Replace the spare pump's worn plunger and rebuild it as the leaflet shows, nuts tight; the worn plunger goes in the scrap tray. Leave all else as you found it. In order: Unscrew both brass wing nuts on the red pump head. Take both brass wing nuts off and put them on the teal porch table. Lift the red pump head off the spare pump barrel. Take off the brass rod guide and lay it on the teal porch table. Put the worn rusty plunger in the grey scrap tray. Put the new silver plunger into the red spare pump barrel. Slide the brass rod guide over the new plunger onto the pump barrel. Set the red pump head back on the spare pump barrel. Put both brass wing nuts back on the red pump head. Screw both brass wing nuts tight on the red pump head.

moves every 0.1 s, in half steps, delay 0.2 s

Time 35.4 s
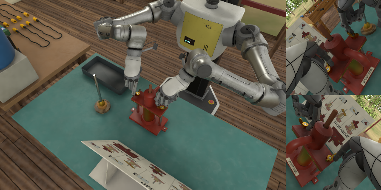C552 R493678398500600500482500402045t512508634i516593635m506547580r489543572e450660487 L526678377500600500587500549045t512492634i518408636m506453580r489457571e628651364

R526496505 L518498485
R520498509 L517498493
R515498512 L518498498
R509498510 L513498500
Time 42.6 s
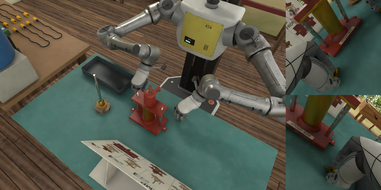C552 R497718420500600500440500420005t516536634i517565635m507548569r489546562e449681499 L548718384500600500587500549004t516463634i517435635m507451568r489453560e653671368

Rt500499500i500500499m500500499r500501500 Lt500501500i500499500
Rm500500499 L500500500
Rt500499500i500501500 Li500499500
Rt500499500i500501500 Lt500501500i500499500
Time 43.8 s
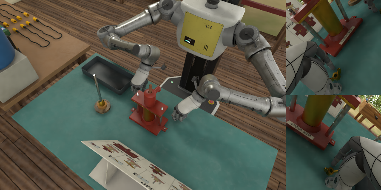C552 R497718420500600500440500420018t515526634i516575636m507546577r489544569e449681499 L548718384500600500587500549025t514477634i516420635m507453575r489455568e653671368

Rr500500501
Rm500501502 Li500504500
L499496502t500493499i501506499m500500499
R500484500 L501484503t501484497i502514497m500500497r500500497
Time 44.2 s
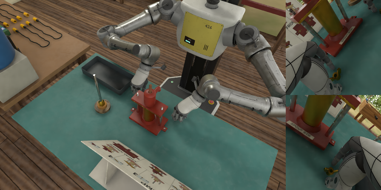C552 R497718420500600500440500420019t515526634i516576635m507546579r489543571e449681499 L548718384500600500587500549023t514476634i516421635m507453580r489457571e653671368

R499466502t500498500i500501500 L501468503t501481495i502517496
R496444505t499495500i500505500 L504446499t500492498i501507499r500500498
R492428510t499492500i500508500e486438497 L510426495t497513502i499487503m500500501r500500501
R487420513t499490500i500510500e484430503 L515418493t495526504i498475504m500500502r500500503
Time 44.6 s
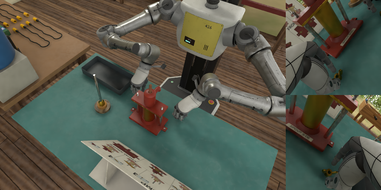C552 R497713420500600500440500420021t514525634i516577635m507547580r489543571e448677498 L548713384500600500587500549000t517459631i518438632m507453577r489457568e653667368

R485422512t499492500i500508500e484428509 L518422491t496523502i499479502m500500502
R488438511500500500500e488432511 L513438492m499500502
R491458508e490452511 L509458492t499505500i500496500
R494478504t500499500e499480504 L505478498m500500501
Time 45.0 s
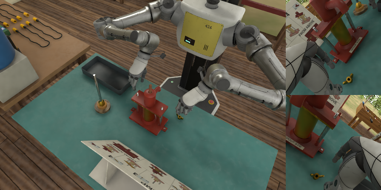C552 R494696422500600500440500420037t513514634i516588636m507547580r489543571e445661500 L551696382499600500587501549034t513484634i516413636m507453579r489457571e656658367

Le496502501
hold
hold
hold
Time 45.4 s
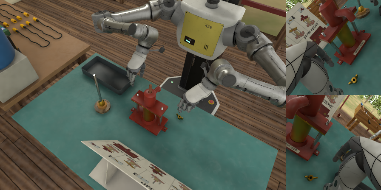C552 R493693423500600500440500420039t512513634i516589636m507547580r489543571e444658501 L552693381500600500587500549039t512487634i516411636m507453580r489457571e656657367

Lt500502500i501497500m500500503
Lt498509501i503490501m499496521
Lt497517500i505486501m498480542
Lt497518499i506481499m499448546
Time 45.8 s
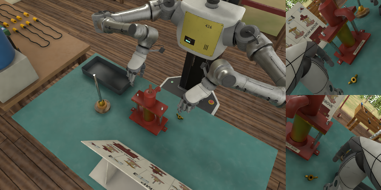C552 R493693423500600500440500420039t512513634i516589636m507547580r489543571e444658500 L552693381500600500587500549044t512490635i518407636m507453588r489457571e656657367

Lt498513498i506488498m501447529
Li504493499
Lm501480501
hold
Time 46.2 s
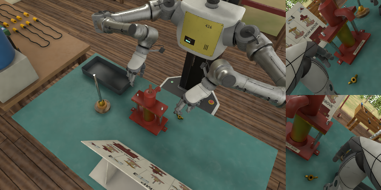C552 R493693423500600500440500420039t512513634i516589636m507547580r489543571e444658500 L552693381500600500587500549100t509509633i525389635m506398635r489457571e656657367

hold
R498492506494510498500i500498500 L492484497500502500500t501496501i500504501m500503500
R496486507489520496500t501503500i500495500 L484466492500504500500t501492501i500508501m500507500
R495482509485526495500e498480506 L474446489500506500500t502490500i500510500m500510500
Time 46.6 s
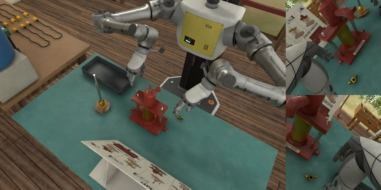C552 R493692423501600498438499422039t512513634i516588636m507547580r489543571e444658501 L551692381500600500587500549104t509509633i526389635m506388635r489457571e655656367

R495478509483530494500i500495500e496454507 L465430484500508500500t502490500i500510500m500510500
R495476509481532494500t500502500 L462420481500510500500t500496500i500501500m500503500
R497478508481532494500t500502500e502454501 L458416479500510500500t501484501i500508501m500509500r500500497
R497480509481534494500t501503500e501442503 L453418482500508500500t500499500i500502500m500502500r500500501
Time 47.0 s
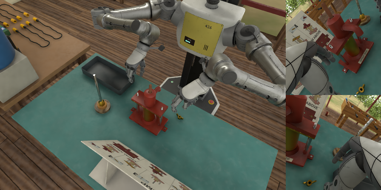C552 R492688424503599485422493437032t513516634i516582636m507547580r489543571e444652502 L544677377500600500590500543081t511497634i526400636m506400635r489457571e647651366

R497476509481534494500t501503500e504442499 L445422488497508501500t500494500i500502500m500503500r500499500
R495478509483532494500t500502500i500496500e508446496 L432438500497508501500t499506499i500498499m500498500r500500501
R496478507483532494500t500506499i500491499m500500498r500500498e509450492 L420456513
R497478508481532494500t500499500i500500499m500500501r501500500e511450491 L411476525
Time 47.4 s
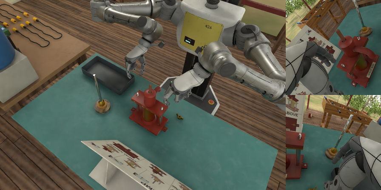C552 R491683425502595470409490460028t513519634i516581636m507547580r489543571e445639502 L532661374500600500593500537072t512491634i526403636m506403635r489456571e633644364

R497478509483532494500t500500501i500504500m500500501r500500501e514448490 L411492533
R497478509483532494500t500499501r500500501e517448489 L421508532
R499478508481532494500e519448488 L436520527
R500478506481532494500e522448486 L463534515
